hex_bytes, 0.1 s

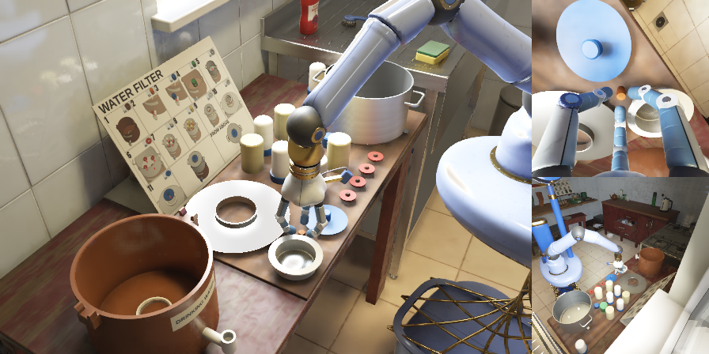R 69 756 788, 0 100 0, -24 0 -97, 27, tips 0 -21 146, 19 11 146, -19 11 146. Base. Camera 805, -1 62 79, 100 1 0

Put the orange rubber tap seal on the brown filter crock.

80780082A800800800CF0800800800800800800800800800800800800
